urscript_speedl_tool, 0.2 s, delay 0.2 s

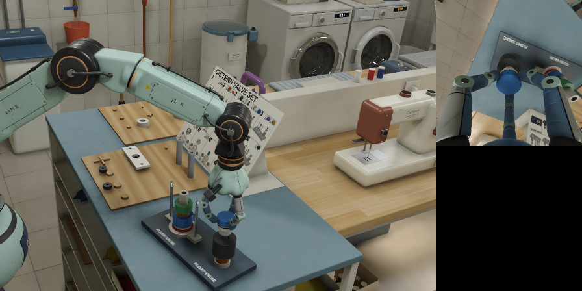R 66 743 999, 0 100 0, -52 0 86, 37, tips 0 -27 146, 22 13 146, -23 14 146. Base. Camera 902, 3 48 88, 100 -6 0

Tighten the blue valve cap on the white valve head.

speedl(in_tool([0.000, 0.000, 0.000, 0.00, 0.00, 0.43]), a=5)
rq_move(215)
set_thumb([0.000, 0.000, 0.000])
set_index([0.001, 0.000, 0.005])
set_middle([0.000, 0.000, 0.000])
set_base([0.000, 0.000, 0.00])
